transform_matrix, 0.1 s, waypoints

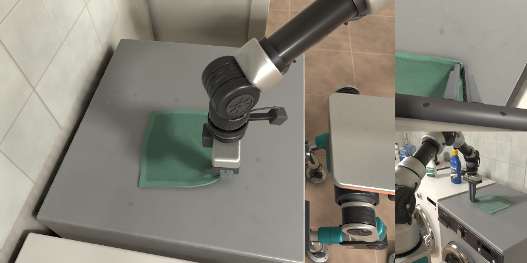R 574 313 882, 1 0 -100, -8 100 0, 8. Camera 539 642 1516, 15 -55 -82, -98 -18 -6
matrix: -0.996 -0.084 0.009 0.574 -0.084 0.997 -0.001 0.313 -0.009 -0.002 -1.000 0.882; gripper: 0.008

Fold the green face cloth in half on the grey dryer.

matrix: -0.995 -0.081 0.060 0.574 -0.081 0.997 0.003 0.297 -0.060 -0.002 -0.998 0.918
